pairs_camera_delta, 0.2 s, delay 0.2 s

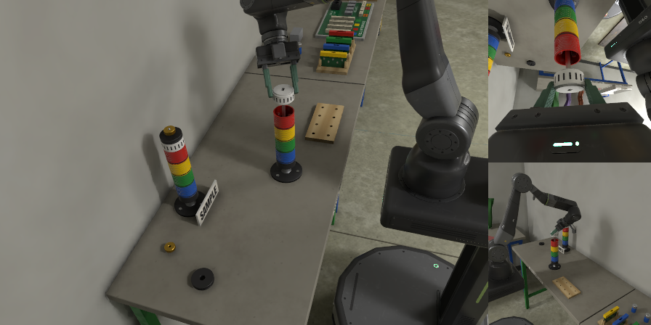R 103 -189 1073, 15 99 -1, 99 -15 2, 57. Base. Camera 911, -10 -72 -69

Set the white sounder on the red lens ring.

position x=-1 y=+2 z=+1 grip=-10 | base forward=+0 left=+0 turn_left=+0.0
